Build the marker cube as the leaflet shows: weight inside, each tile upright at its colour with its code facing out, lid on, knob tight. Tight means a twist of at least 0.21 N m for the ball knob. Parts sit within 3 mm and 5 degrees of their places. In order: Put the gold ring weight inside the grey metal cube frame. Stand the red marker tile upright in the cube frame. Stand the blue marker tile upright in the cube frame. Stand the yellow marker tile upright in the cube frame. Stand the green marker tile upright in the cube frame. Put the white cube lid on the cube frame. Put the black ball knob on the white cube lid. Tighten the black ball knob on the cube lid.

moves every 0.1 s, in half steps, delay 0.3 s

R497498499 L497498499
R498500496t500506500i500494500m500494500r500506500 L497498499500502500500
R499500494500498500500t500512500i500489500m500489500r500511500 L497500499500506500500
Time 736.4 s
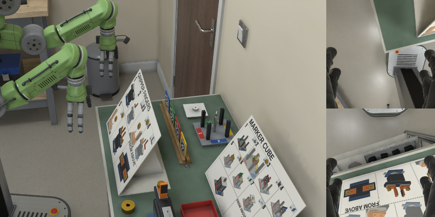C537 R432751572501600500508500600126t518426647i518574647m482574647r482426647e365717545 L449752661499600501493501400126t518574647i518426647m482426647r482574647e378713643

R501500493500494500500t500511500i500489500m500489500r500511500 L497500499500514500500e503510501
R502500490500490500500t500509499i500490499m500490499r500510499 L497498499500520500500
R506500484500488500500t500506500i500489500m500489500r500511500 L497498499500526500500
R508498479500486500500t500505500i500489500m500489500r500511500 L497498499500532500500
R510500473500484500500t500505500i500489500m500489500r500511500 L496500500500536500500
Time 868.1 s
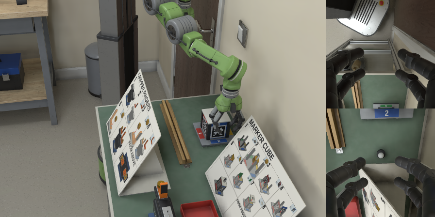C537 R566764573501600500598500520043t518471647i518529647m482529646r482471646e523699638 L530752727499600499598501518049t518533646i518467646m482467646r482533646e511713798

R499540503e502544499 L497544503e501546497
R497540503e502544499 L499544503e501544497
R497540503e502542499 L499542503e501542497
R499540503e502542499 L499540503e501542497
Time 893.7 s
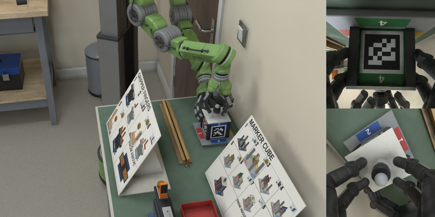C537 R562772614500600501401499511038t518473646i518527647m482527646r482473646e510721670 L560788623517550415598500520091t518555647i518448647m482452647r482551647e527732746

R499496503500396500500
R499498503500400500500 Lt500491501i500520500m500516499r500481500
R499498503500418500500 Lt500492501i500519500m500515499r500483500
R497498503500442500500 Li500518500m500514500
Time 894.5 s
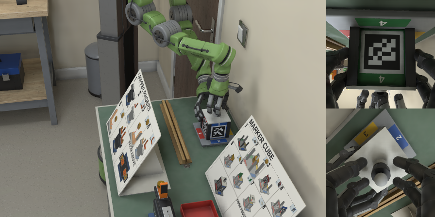C537 R561772614499600500463500407038t518473646i518527647m482527646r482473646e510716670 L560788623517550415598500520091t518555647i518448647m482452647r482551647e527732746

Lm500516499
Lr500481499
Rt500503500i500496500m500497500r500503500
Rt500509500i500491500m500491500r500509500
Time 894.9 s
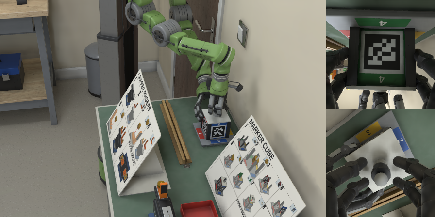C537 R562772613499600500469500405038t518473646i518527647m482527646r482473646e510716670 L560788623517550415598500520091t518555648i518448647m482452647r482550647e527732746

Rt500512500i500488500m500488500r500512500
Rt500512500i500488500m500488500r500512500
Rt500505500i500494500m500495500r500505500
Rt500504500i500495500m500495500r500505500
Rt500503499i500495498m500495498r500505498
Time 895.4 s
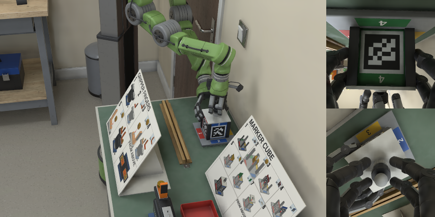C537 R562772613499600500469500405018t518483647i518517647m482518647r482482647e510716670 L560788623517550415598500520091t518555648i518448647m482452647r482550647e527732746

Rt500510496i500486494m500486494r500514494
Rt500501500i500497499m500497499r500503499
R499496503t500504498i500491496m500492497r500508497
Rt500505498i500490496m500491497r500509497
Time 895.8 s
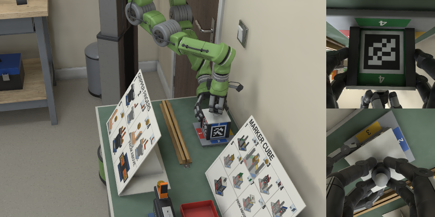C537 R562772613499600500469500405006t518489646i518511646m482512646r482489646e509716670 L560788623517550415598500520091t518555648i518448647m482452647r482550647e527732746

Rm500491497
Ri500492497m500493497r500508497
Rt500503499m500494498r500507497
Rt500502499i500494498m500495498r500506498
R500496504i500495498m500496498r500505498
Rt499501500m500496499r500504499
Ri500496499m500497499r500503499
Ri500495498m500496499r500504499
hold
Rt500500499i500497499m500497499r500502499
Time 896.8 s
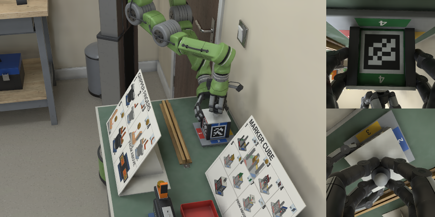C537 R562772613499600500469500405002t518491646i518509646m482511646r482490646e509716670 L560788623517550415598500520091t518555648i518448647m482452647r482550647e527732746

R499498503500508500500t500499500i500498499m500498499r500501499
R499498503500522500500m500499499
R499498503500548500500i500497499m500497499r500502499
R499498503500578500500t500503499i500495498m500494498r500504498
R499500503500596500500t500502499i500496498m500495498r500503499
R499500503500600500500t500503499i500495498m500495498r500504499
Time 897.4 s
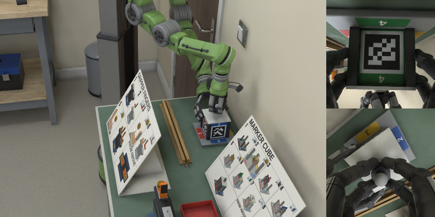C537 R562772613499600500458500409003t519490646i518509646m482511646r482490646e510717670 L560788623517550415598500520091t518555648i518448647m482452647r482550647e527732746

R499498503498600501500i500494498m500494498r500505498
R500498504498602501500t500503499m500493498r500506498
R500498504500602500500
R499498503499600498500m500494498
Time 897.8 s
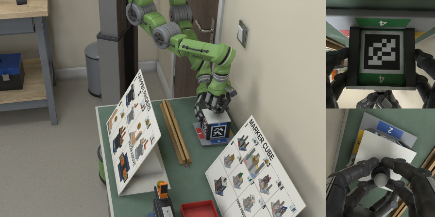C537 R561772614499600501410500456002t519491645i518508646m482510646r482491646e510720670 L560788623517550415598500520091t518555648i518448647m482452647r482550647e527732746

R499498503500600500500t499502500i500495498m500495498r500503499
R500498504500602500500t499501500i500497499m500497499r500502499
R500498504500602500500i500498499m500498499r500501500
R500498504500600500500t499500500i500499500
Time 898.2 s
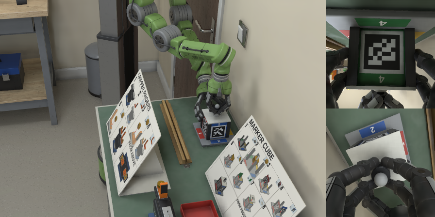C537 R562772614500600500404500528001t519491646i518508646m482510646r482491646e510723670 L560788623517550415598500520091t518555648i518448647m482452647r482550647e527732746

R500498504500602500500m500499500r500501500
R502498504500600500500i501500500r500501500
R501498502500586500500m500499500r501500500
R501498502500564500500t501500500m500499500
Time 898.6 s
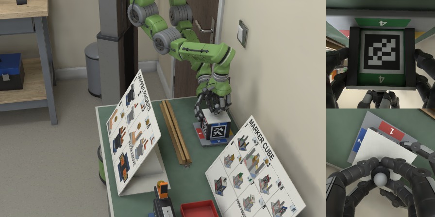C537 R562772614500600500449500586003t518490646i518509646m482510646r482490646e510726669 L560788623517550415598500520091t518555648i518448647m482452647r482550647e527732746

R499498503500538500500r500499500
hold
Rt499500500m500500499
hold
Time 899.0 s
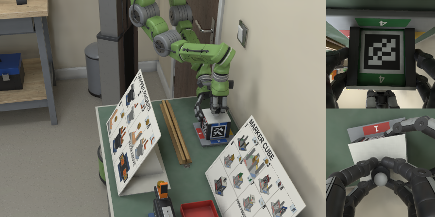C537 R562772614501600500503500600003t519490646i518509646m482511647r482490646e511728669 L560788623517550415598500520091t518555648i518448647m482452647r482550647e527732746

hold
R501498502500510500500
R501498502500528500500
R499498503500554500500m500499500r500501500
R499498503499580498500
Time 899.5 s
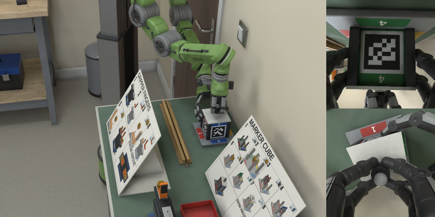C537 R562772614501600500506500600004t518490646i518509646m482511646r482489646e511728669 L560788623517550415598500520091t518555648i518448647m482452647r482550647e527732746

R499498503500596500500t500501500m500498500
R499498503500600500500
R501498502500600500500m500499500
R499498503500600500500
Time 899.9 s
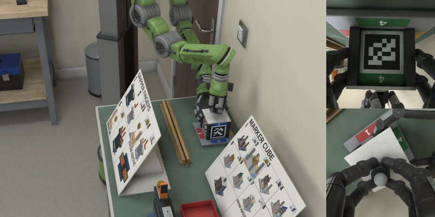C537 R562772614501600500549500587004t518489646i518509646m482511646r482490646e511730668 L560788623517550415598500520091t518555648i518448647m482452647r482550647e527732746

R499498503500600500500
R499498503500600500500
R499498503500600500500i500501500
R499498503500600500500
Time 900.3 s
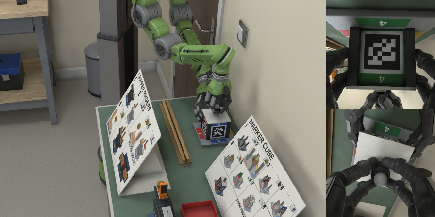C537 R562772614501600500595500531004t518490647i518509646m482511646r482490646e512732668 L560788623517550415598500520091t518555648i518448647m482452647r482550647e527732746

R499498503500600500500r500500499
R499498503500600500500
R499498503500600500500
R499498503500600500500t500500499
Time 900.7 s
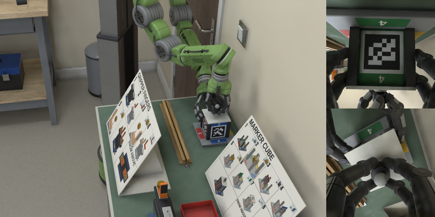C537 R562772613500600499592500460004t518490647i518510646m482511646r482490646e512734668 L560788623517550415598500520091t518555648i518448647m482452647r482550647e527732746

R499496503500584500500r500500501
R499496503498562501500
R499496503498538501500t500503499i500496499m500497499r500504499
Rt500505498i500493497m500494497r500507497
